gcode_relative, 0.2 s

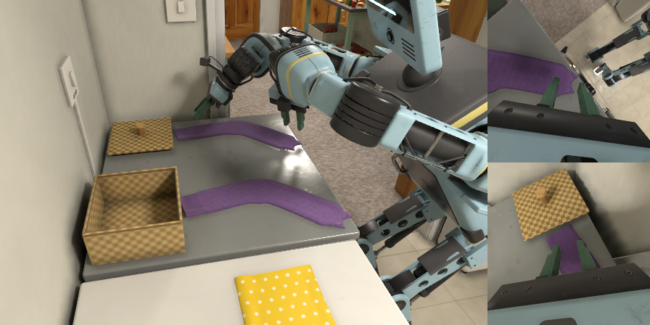R 670 -276 67, 66 -12 -74, -19 -98 0, 32. L 405 -149 73, -23 -21 -95, -67 74 0, 36. Base. Camera 720 745 558, -15 -82 -55, -98 18 1

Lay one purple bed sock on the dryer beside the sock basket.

T1 G91 G1 X1.2 Y-0.1 Z-2.2
T2 G91 G1 X-0.1 Y-0.3 Z-2.3
